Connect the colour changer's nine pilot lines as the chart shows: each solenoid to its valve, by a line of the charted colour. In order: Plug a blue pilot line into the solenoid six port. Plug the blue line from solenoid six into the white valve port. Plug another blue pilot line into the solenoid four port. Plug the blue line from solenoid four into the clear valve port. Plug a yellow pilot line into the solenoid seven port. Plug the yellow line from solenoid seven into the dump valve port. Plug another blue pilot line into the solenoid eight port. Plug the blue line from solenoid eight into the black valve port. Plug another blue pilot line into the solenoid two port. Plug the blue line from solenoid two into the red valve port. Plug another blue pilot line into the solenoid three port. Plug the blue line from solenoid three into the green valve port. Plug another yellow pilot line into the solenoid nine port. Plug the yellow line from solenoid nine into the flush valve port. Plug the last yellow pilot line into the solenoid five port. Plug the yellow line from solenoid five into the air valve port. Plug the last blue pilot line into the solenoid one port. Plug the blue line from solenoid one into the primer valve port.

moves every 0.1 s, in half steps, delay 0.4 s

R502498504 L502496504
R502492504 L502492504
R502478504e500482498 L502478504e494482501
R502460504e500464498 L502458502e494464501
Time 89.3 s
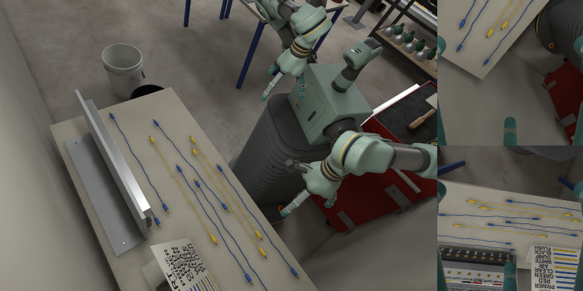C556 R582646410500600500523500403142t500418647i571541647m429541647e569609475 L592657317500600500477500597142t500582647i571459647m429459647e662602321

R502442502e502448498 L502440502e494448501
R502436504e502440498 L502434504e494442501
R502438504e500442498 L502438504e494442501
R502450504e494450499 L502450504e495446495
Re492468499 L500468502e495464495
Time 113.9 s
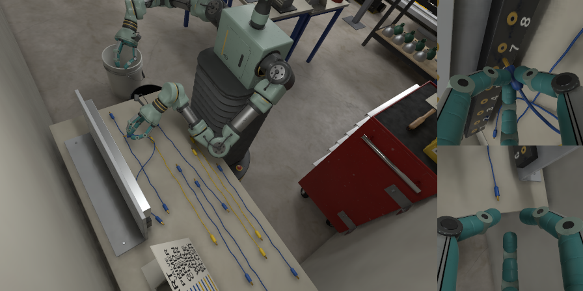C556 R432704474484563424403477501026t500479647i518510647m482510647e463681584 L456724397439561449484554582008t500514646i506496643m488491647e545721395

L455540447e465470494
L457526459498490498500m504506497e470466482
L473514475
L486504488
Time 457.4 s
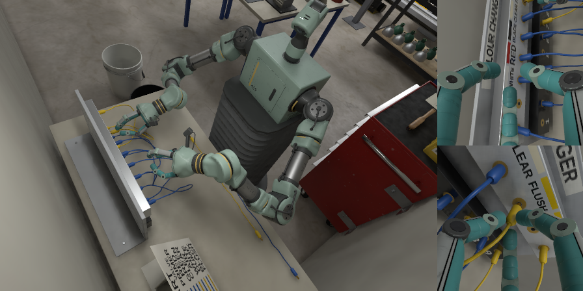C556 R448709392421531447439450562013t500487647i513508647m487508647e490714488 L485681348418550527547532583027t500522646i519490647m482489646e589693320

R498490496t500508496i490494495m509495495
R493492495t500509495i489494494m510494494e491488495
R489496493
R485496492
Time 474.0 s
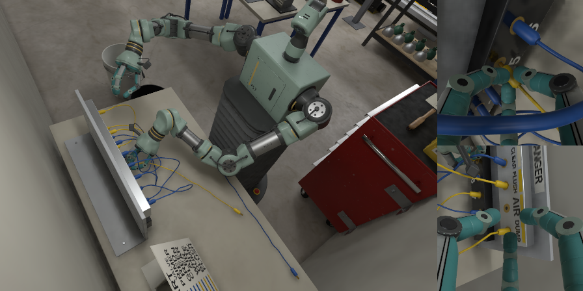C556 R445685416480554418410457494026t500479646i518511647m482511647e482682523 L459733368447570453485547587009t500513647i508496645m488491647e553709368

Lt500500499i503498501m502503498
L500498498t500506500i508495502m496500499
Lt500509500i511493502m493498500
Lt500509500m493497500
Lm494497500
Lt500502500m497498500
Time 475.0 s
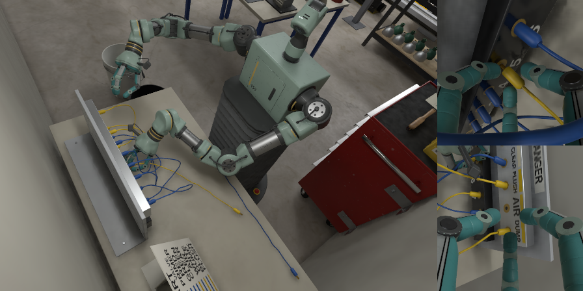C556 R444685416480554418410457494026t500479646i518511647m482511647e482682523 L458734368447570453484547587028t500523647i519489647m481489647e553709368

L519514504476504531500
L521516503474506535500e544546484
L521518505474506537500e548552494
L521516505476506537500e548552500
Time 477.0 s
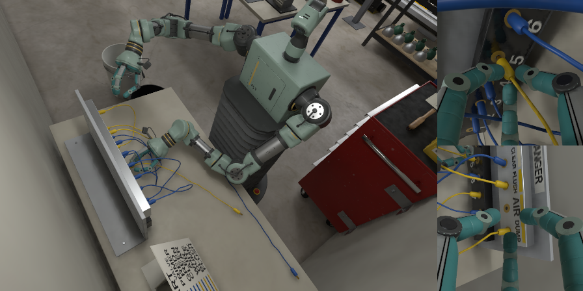C556 R445685416480554418410457494026t500479646i518511647m482511647e482682523 L462737369427539443472559576015t500515647i514492647m487492646e565722366

Lt500498499m501500499
Lt500492498i493505497m506503496
Lt500488495i488507494m511506493
L502494498e499502508
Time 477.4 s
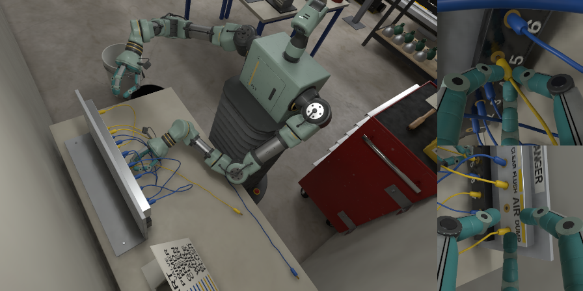C556 R445685416480554418410457494026t500479646i518511647m482511647e482682523 L462737369427539444472558576010t500512647i514492647m490495647e565722366

L502490498i489507494e499504510
L500488498t500490495i488508493m511507493e497502508
L498490498t500489494i487508492m512508492
L496492497t500488493i485509491m514508491
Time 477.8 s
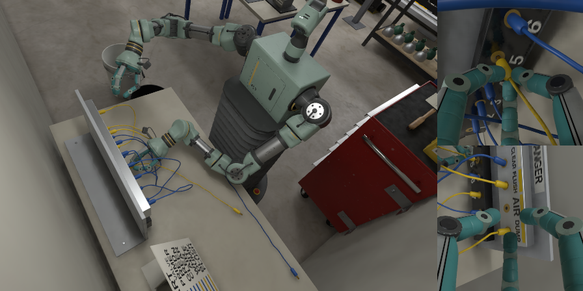C556 R445685416480554418410457494026t500479646i518511647m482511647e482682523 L462737369427539444472558576007t500510647i512492646m492495646e565722366

L493494493t500487493m515509490
L491494489i485510491
L489494489
L488494487
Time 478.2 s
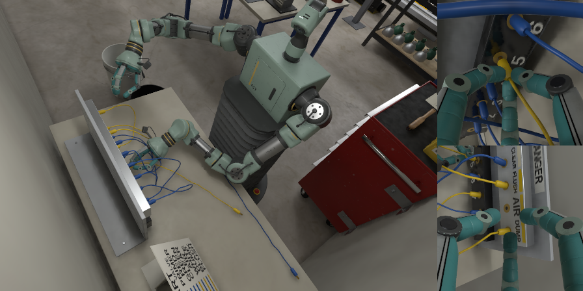C556 R445685416480554418410457494026t500479646i518511647m482511647e482682523 L462736369427539444472558576006t500510646i512492646m492495646e566723367

L486494486
L482496484t500489494i487509492m513508492
L482496484t500492496i491506495m509505495
hold
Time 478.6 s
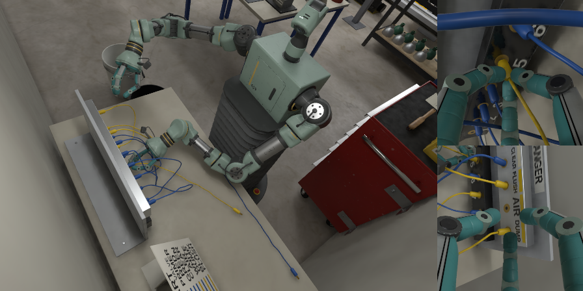C556 R445685416480554418410457494026t500479646i518511647m482511647e482682523 L461736369427539444472558576005t500509646i511492646m493495645e565722367

L493494489i490507494m510505494
L497494492t500490495i489508493m512506493
L501494494
L506494497t500488494i487509492m514507492
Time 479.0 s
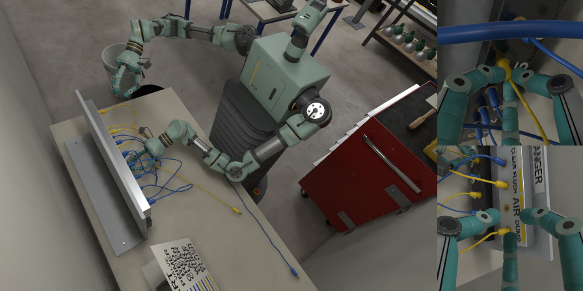C556 R445685416480554418410457494026t500479646i518511647m482511647e482682523 L460736368427539444473558576006t500510646i511492646m492496645e564721367

L508494497
Lt500487493i486509491m515508491
hold
hold
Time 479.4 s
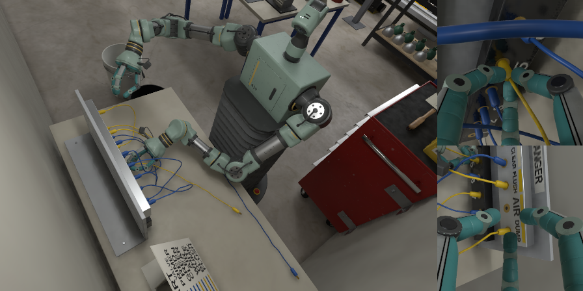C556 R444685416480554418410457494026t500479646i518511647m482511647e482682523 L460736368427539444472558576006t500510646i511493646m492496645e564722368

L502494498
L504494500t500493496i490506494m509504494
L515488508t500503499i500501498m498498499e498500500
L529480523t500510500i506497500m490494501e506508503
L545472541502508502500t500510501i508496502m489493502e520516500
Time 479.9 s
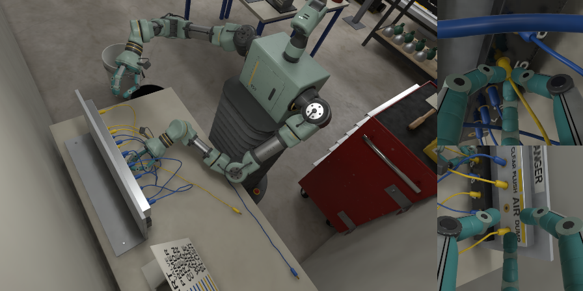C556 R444685416480554418410457494026t500479646i518511647m482511647e482682523 L460736368427539444472558576005t500510646i511493646m492496645e564722367

L555464554506516501500t500509501e530522494
L553458556510528501500t500504500i504498501e533516476
L547454553514536500500t500501500e531506458
L540452547514542500500t500499500e529494444
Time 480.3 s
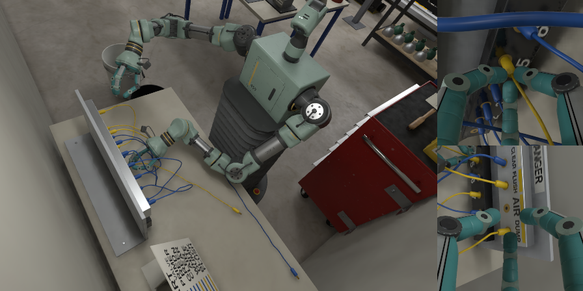C556 R444685416480554418410457494026t500479646i518511647m482511647e482682523 L462734369427539443472558576013t500516646i513493645m489493645e565722367

L536448544516546500500e524484437
L533444540516546500500e520474433
L533440536516546498500
L532438532516546496500
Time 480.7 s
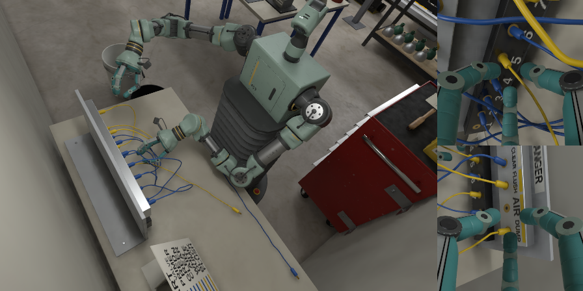C556 R445685416480554418410457494026t500479646i518511647m482511647e482682523 L470728379420541457484554583027t500522647i518490646m482489647e570725365

L530434529515548494500
L527432521515548494500
L526430513515548494500e506424417
L526424501515546492500
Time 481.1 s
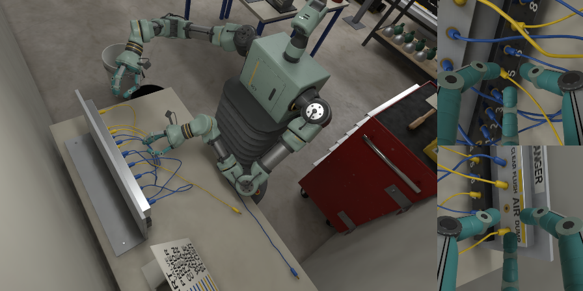C556 R445685416480554418410457494026t500479646i518511647m482511647e482682523 L474720385412544482505547588026t500521647i518489646m482489647e574723355

L528416484513544492500
L527406458511534493500
L526402430507522495500
L520408405504512498500
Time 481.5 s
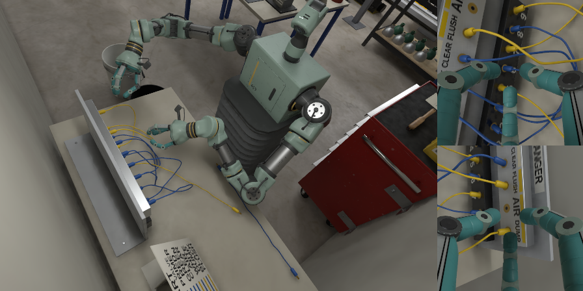C556 R445685416480554418410457494026t500479646i518511647m482511647e482682523 L478710390413548509530539587026t500521647i518490646m482489647e575714343

L518422389
L515436377
L514446371
L512454372
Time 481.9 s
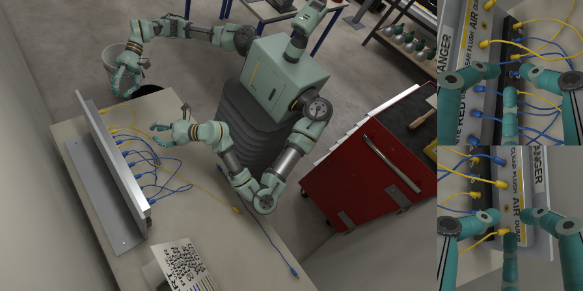C556 R445685416480554418410457494026t500479646i518511647m482511647e482682523 L482696384417550526546533582026t500521647i518490646m482489647e578699329

L511460378
L508470398
L504478421
L502486451
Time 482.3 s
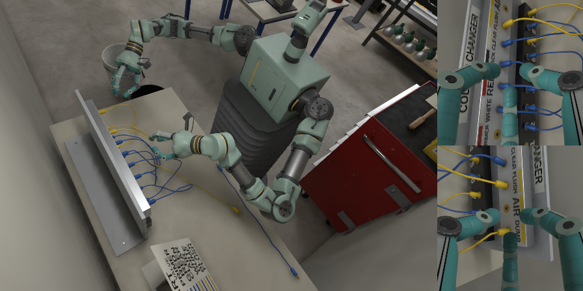C556 R445685416480554418410457494026t500479646i518511647m482511647e482682524 L484685362418550528548532582026t500521647i518490646m482489647e589687317

hold
hold
hold
hold
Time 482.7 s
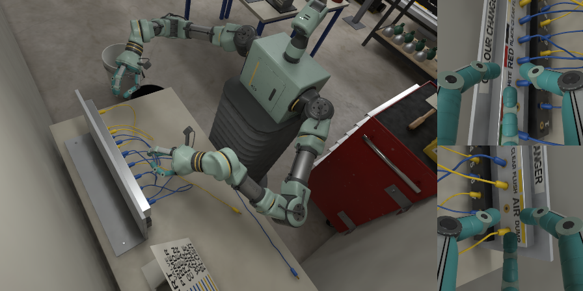C556 R445685416480554418410457494026t500479646i518511647m482511647e482682524 L485682349418550528548532582026t500521647i518490646m482489647e594683315

B500503500
B500514500
B500528500
B500543500
B499554500
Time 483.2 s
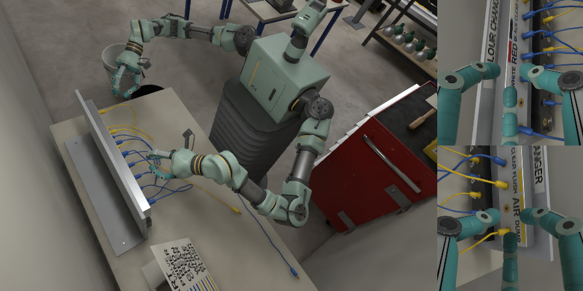C556 R445685416480554418410457494026t500479646i518511647m482511647e482682524 L485681347418550528548532582026t500521647i518490646m482489647e594682314

B499561500
R506496499500500502500 B499563499
B500561499
B500554500
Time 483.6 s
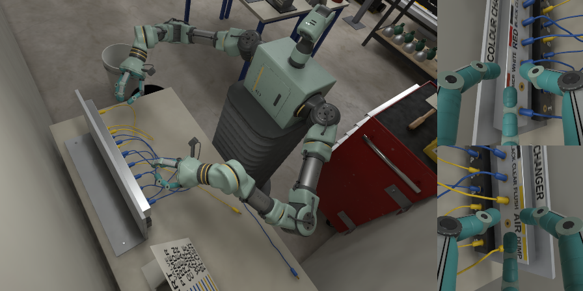C556 R453685403480554418410457494026t500479646i518511647m482511647e490682510 L493681334418550528548533582026t500521647i518490646m482489647e604683301

R497500506 B499543500
B499530500
B500515500
hold
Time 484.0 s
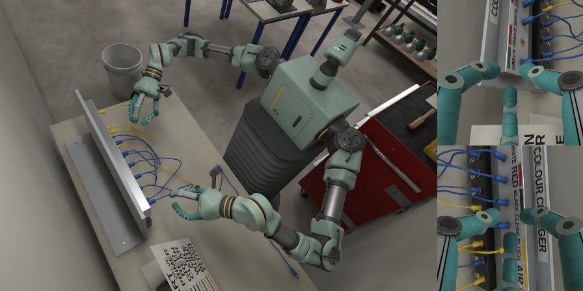C556 R467685385479554419410457494026t500479646i518511647m482511647e502682495 L507681315418550528548532582026t500521647i518490646m482489647e614683285

hold
hold
hold
hold
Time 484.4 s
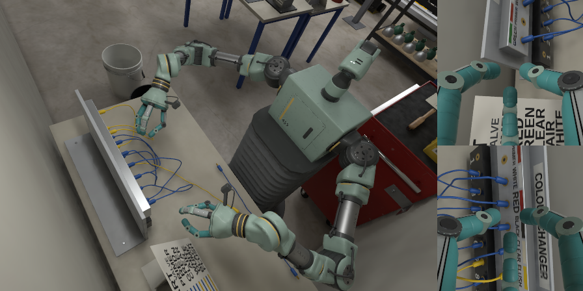C556 R473685375479554419410456494026t500479646i518511647m482511647e510682484 L513681306418550528548532582026t500521647i518490646m482489647e621682274

hold
hold
hold
hold
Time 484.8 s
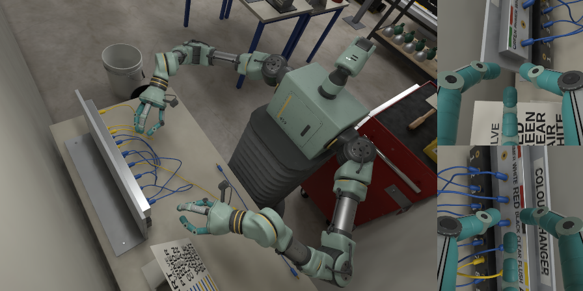C556 R472685377479554418410457494026t500479646i518511647m482511647e509682484 L512681307418550528548533582026t500521647i518490646m482489647e621682274

hold
hold
hold
R521500493
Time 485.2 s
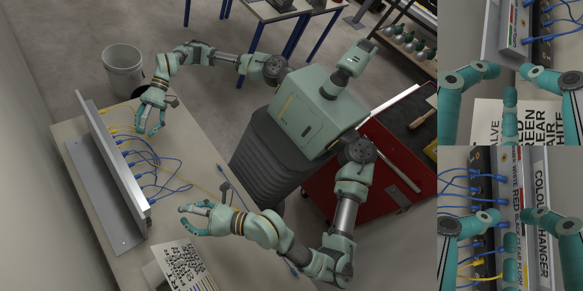C556 R472685376479554418410457494026t500479646i518511647m482511647e509682484 L512681307418550528548532582026t500521647i518490646m482489647e622682274

R543502487
R571508475500494500500
R597510468500488500500
R614516462502476500500
R626518458504466500500
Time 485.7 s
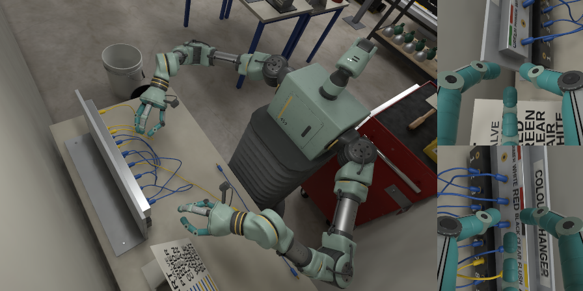C556 R472685376479554418410457494026t500479646i518511647m482511647e509682484 L512681307418550528548532582026t500521647i518490646m482489647e622682274

R629522454504458500500
R631522453504452500500
R629524454504450500500
R628524456506448499500
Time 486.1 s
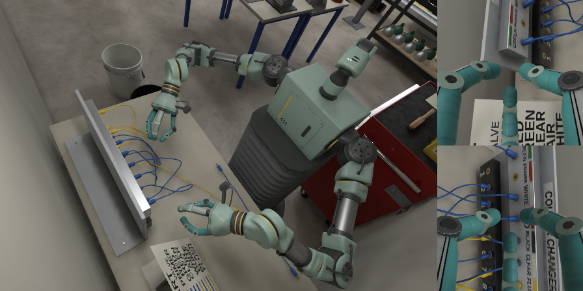C556 R485687372483554418410457490026t500479646i518511647m482511647e509683483 L512681307418550528548532582026t500521647i518490646m482489647e622682274

R628526456506448499500e489530427
R628526456506448499500
R627530454504448500500
R625536452504450501500
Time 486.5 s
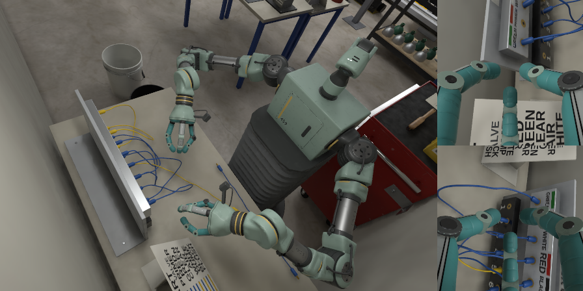C556 R506691364503556417416457468026t500479646i518511647m482511647e508686478 L512681307418550528548532582026t500521647i518490646m482489647e622682274

R621550453504450501500
R615562455504450501500
R602580461504448501500
R587596469504450501500
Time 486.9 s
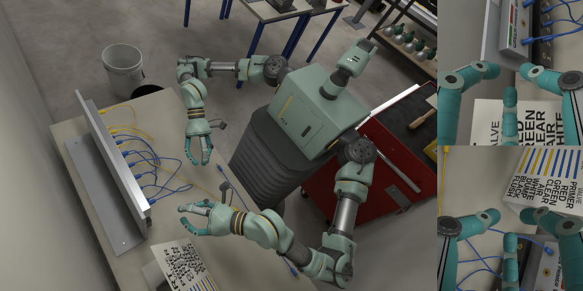C556 R526696357526558423428459444026t500479646i518511647m482511647e506690466 L512681307418550528548532582026t500521647i518490646m482489647e622682274

R567612474504450503500e534568435
R552624479504454503500e541572444
R534626486502462502500
R521620489502474502500
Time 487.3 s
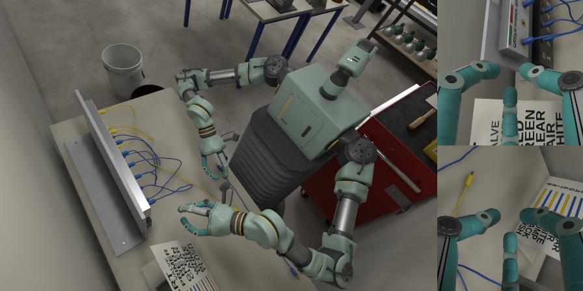C556 R547707349548561437449460424026t500479646i518511647m482511647e508699449 L512681307418550528548532582026t500521647i518490646m482489647e622682274

R514600496500484502500
R510576499500492502500
R506546501
hold
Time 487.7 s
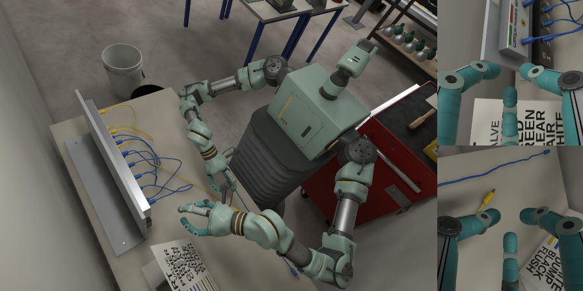C556 R555724346560563450468461414026t500479646i518511647m482511647e513708443 L512682307418550528548532582026t500521647i518490646m482489647e622682274

hold
hold
hold
hold
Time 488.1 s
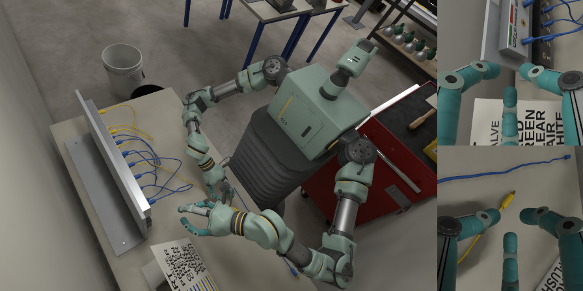C556 R557738346563563454475461411026t500479646i518511647m482511647e518714442 L512681307418550528548532582026t500521647i518490646m482489647e622682274

hold
hold
R499498504
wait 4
R515500488
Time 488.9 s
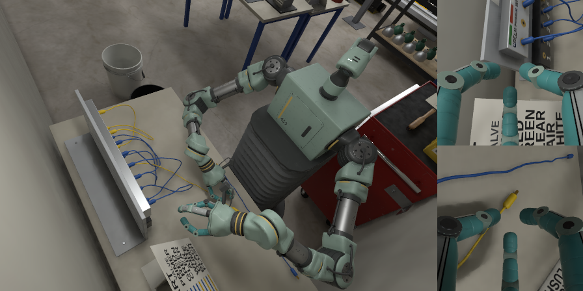C556 R557739346563563454475461411026t500479646i518511647m482511647e518715442 L512681307418550528548532582026t500521647i518490646m482489647e622682274

R529506474500498500500
R546518462500494500500
R551530457500492500500
R550540462
R541546471
